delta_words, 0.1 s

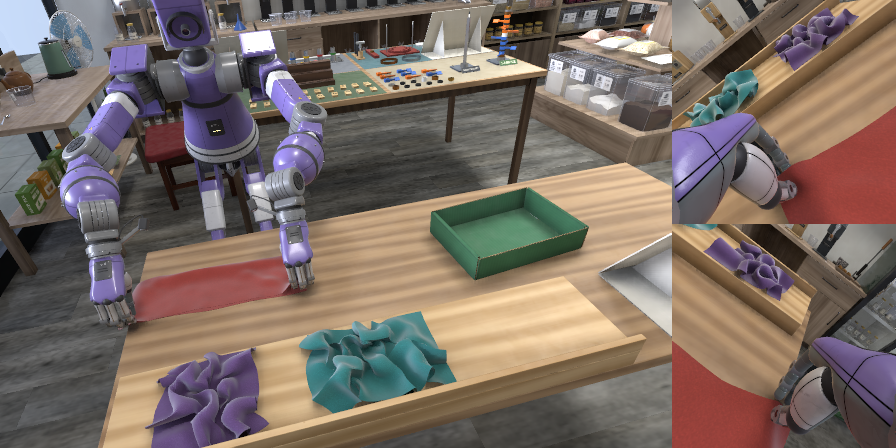R -492 629 614, 1 100 -1, 22 -1 -97, 8, tips 15 35 124, 21 58 125, 4 58 125, -13 58 121. L -139 634 702, 0 100 2, -22 -2 98, 6, tips 15 -36 124, 20 -57 125, 4 -58 125, -13 -57 121. Base. Camera 658, -4 57 82, 100 7 0

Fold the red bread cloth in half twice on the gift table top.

R up 9 away 1 tipnear 1 open 23t500486500i500514500m500514500r500515500 L right 1 up 10 tipnear 2 open 24t500514500i500486500m500486500r500487500 B500500500
